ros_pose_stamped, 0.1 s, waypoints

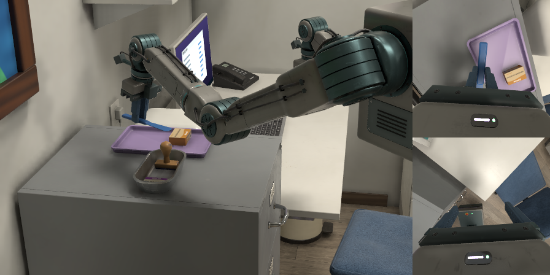R 724 -240 84, 0 0 -100, 0 -100 0, 110. L 820 300 112, 20 6 -98, 27 -96 0, 17. Camera -790 1085 793, 78 -49 -39, -54 -84 -3
right_pose: {position: {x: 0.7244, y: -0.2399, z: 0.0842}, orientation: {x: 1.000, y: 0.000, z: -0.001, w: 0.001}}
right_gripper: {position: 0.1100}
left_pose: {position: {x: 0.8196, y: 0.3003, z: 0.1118}, orientation: {x: -0.985, y: -0.138, z: -0.104, w: 0.016}}
left_gripper: {position: 0.0169}

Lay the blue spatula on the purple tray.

right_pose: {position: {x: 0.7244, y: -0.2390, z: 0.0844}, orientation: {x: 1.000, y: 0.000, z: -0.001, w: 0.001}}
left_pose: {position: {x: 0.8268, y: 0.2711, z: 0.0877}, orientation: {x: -0.957, y: -0.269, z: -0.100, w: 0.031}}
left_gripper: {position: 0.0094}
